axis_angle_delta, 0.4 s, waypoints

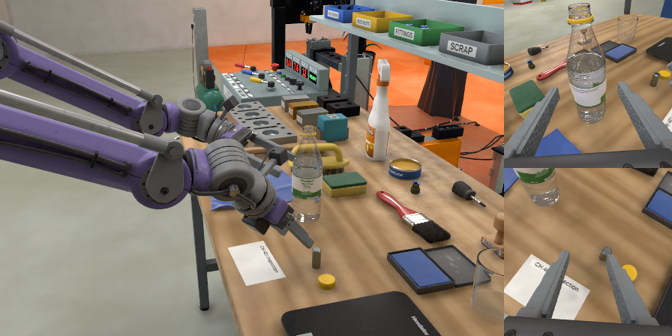R 682 -54 949, 56 32 -77, 51 -86 0, 50. L 720 144 1004, 75 -56 -34, -60 -80 0, 80. Camera 441 -743 1415, 21 89 -41, 97 -24 -2

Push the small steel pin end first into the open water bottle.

right position: 2.7 -1.3 -1.0; rotation: 0.10 -0.35 -0.93 1.9
left position: 0.0 0.0 0.0
